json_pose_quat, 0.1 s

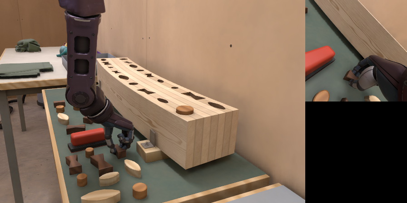R 247 -410 783, -1 0 -100, 98 -19 -1, 12, tips 13 26 105, 20 51 106, 5 51 105, -8 34 56, -18 33 50. Base. Camera -178 -921 1126, 70 64 -31, 68 -73 1
{"arm": {"position": [0.247, -0.410, 0.783], "rotation": [0.004, -0.772, -0.635, 0.001], "gripper": 0.012, "thumb": [0.013, 0.026, 0.105], "index": [0.020, 0.051, 0.106], "middle": [0.005, 0.051, 0.105], "ring": [-0.008, 0.034, 0.056], "little": [-0.018, 0.033, 0.050]}, "base": [0.000, 0.000, 0.000]}

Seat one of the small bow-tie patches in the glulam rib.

{"arm": {"position": [0.247, -0.411, 0.805], "gripper": 0.000, "thumb": [0.017, 0.058, 0.088], "index": [0.018, 0.037, 0.099], "middle": [0.004, 0.039, 0.098], "ring": [-0.008, 0.034, 0.053], "little": [-0.017, 0.033, 0.048]}}
